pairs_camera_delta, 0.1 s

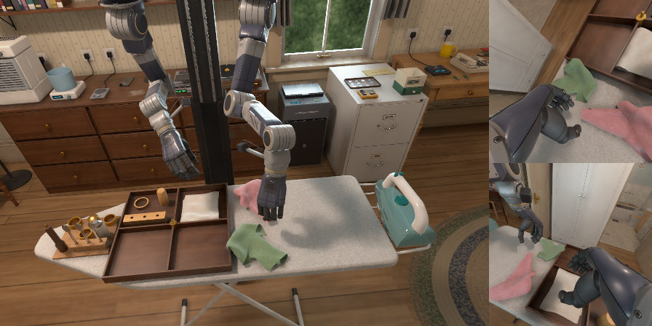R -160 14 946, 52 69 51, 11 54 -84, 50, tips 15 14 124, 21 79 125, 4 80 125, -13 80 122, -27 82 109. L 77 128 893, 18 48 86, 33 -85 41, 40, tips 15 -20 124, 21 -74 125, 4 -75 126, -13 -75 122, -28 -77 109. Base. Camera 1649, -5 -77 -64

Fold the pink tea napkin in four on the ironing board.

R: position x=+0 y=+1 z=+0 grip=-1 thumb thumb_x=+0 thumb_y=+0 thumb_z=+0 middle middle_x=+0 middle_y=+0 middle_z=+0 ring ring_x=+0 ring_y=+0 ring_z=+0 little little_x=+0 little_y=+0 little_z=+0 | L: position x=-1 y=+1 z=+0 rotation rx=+1.0 ry=-0.3 rz=-0.5 grip=-8 thumb thumb_x=+0 thumb_y=-5 thumb_z=+0 index index_x=+0 index_y=+4 index_z=+0 middle middle_x=+0 middle_y=+5 middle_z=+0 ring ring_x=+0 ring_y=+6 ring_z=+0 little little_x=+0 little_y=+4 little_z=+0
